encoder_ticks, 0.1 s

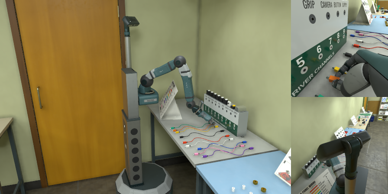R joints 40 53 117 -39 57, 515 -336 23, 63 13 -77, 13 -99 -7, 0, tips 15 39 122, 17 59 124, 7 44 64. Torso joints 716. Base. Camera -444 -1901 812, 24 93 -30, 97 -26 -3
2505,2650,3382,1599,2701,0,15,39,122,17,59,124,7,44,64,716,0,0,2048

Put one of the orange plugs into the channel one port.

2507,2579,3403,1682,2710,0,18,52,117,19,43,117,7,45,62,716,0,0,2048
